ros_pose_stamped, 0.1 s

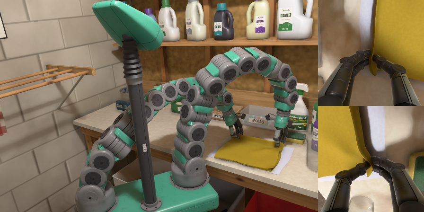R 26 -688 33, -1 11 -99, 44 -89 -10, 0, tips 0 -9 143, 12 6 144, -12 7 145. L 190 -567 35, -6 -36 -93, -57 77 -27, 0, tips 0 11 146, 12 -7 148, -12 -6 147. Camera -921 160 701, 91 -25 -34, -30 -95 -10
right_pose: {position: {x: 0.0264, y: -0.6885, z: 0.0326}, orientation: {x: -0.972, y: -0.228, z: -0.008, w: 0.054}}
right_gripper: {position: 0.0000}
right_thumb: {thumb_x: 0.0000, thumb_y: -0.0087, thumb_z: 0.1433}
right_index: {index_x: 0.0115, index_y: 0.0061, index_z: 0.1436}
right_middle: {middle_x: -0.0115, middle_y: 0.0074, middle_z: 0.1447}
left_pose: {position: {x: 0.1898, y: -0.5673, z: 0.0353}, orientation: {x: 0.291, y: -0.938, z: 0.168, w: 0.084}}
left_gripper: {position: 0.0000}
left_thumb: {thumb_x: 0.0000, thumb_y: 0.0106, thumb_z: 0.1457}
left_index: {index_x: 0.0115, index_y: -0.0067, index_z: 0.1479}
left_middle: {middle_x: -0.0115, middle_y: -0.0060, middle_z: 0.1471}

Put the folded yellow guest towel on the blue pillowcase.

right_pose: {position: {x: 0.0264, y: -0.6889, z: 0.0335}, orientation: {x: -0.972, y: -0.228, z: -0.007, w: 0.050}}
right_thumb: {thumb_x: 0.0000, thumb_y: 0.0158, thumb_z: 0.1281}
right_index: {index_x: 0.0115, index_y: -0.0112, index_z: 0.1344}
right_middle: {middle_x: -0.0115, middle_y: -0.0126, middle_z: 0.1345}
left_pose: {position: {x: 0.1898, y: -0.5675, z: 0.0345}, orientation: {x: 0.290, y: -0.938, z: 0.170, w: 0.083}}
left_thumb: {thumb_x: 0.0000, thumb_y: -0.0230, thumb_z: 0.1248}
left_index: {index_x: 0.0115, index_y: 0.0216, index_z: 0.1312}
left_middle: {middle_x: -0.0115, middle_y: 0.0206, middle_z: 0.1319}
